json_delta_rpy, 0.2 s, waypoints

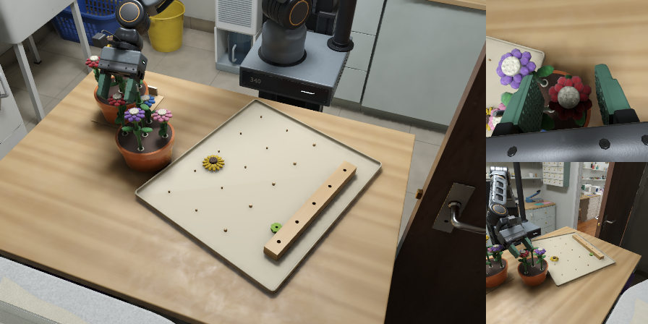R 633 -245 199, 77 9 -63, 12 -99 0, 55. Base. Camera 1383 331 898, -66 -23 -71, -34 94 2

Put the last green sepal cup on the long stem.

{"arm": {"position": {"x": 0.0, "y": 0.0, "z": 6.5}}}
